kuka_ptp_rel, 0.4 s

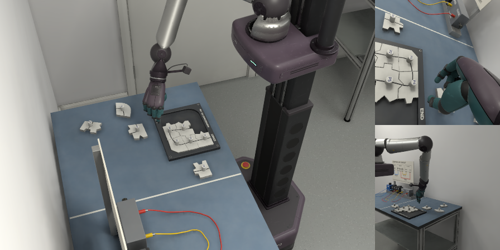R joints 70 86 40 104 -41 11 -72, 420 -91 89, -1 -1 -100, 59 80 -1, 17, tips 15 24 124, 16 69 125, 6 44 75, -10 40 66, -22 39 59. Torso joints 970. Camera 854 1058 1378, -29 -61 -74, -90 43 0

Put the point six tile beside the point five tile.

PTP_REL {A1 -3.99, A2 7.79, A3 4.33, A4 -16.02, A5 1.53, A6 8.73, A7 -4.31}
GRIP(17.9)
SET_torso({t1 5.6})
